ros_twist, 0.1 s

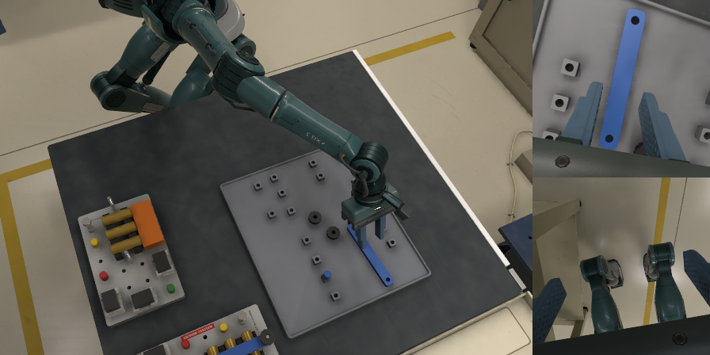R 416 -29 228, 0 0 -100, 0 -100 0, 110. L 41 881 65, 7 38 -92, 98 -19 -1, 35. Base. Camera 516 1039 1034, -35 -37 -86, -77 63 4

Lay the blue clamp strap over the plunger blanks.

right_twist: {linear: {x: 0.000, y: 0.000, z: 0.000}, angular: {x: 0.00, y: 0.00, z: 0.00}}
right_gripper: {position: 0.110}
left_twist: {linear: {x: 0.005, y: 0.012, z: -0.030}, angular: {x: 0.00, y: 0.00, z: 0.00}}
left_gripper: {position: 0.035}
cmd_vel: {linear: {x: 0.000, y: 0.000}, angular: {z: 0.00}}
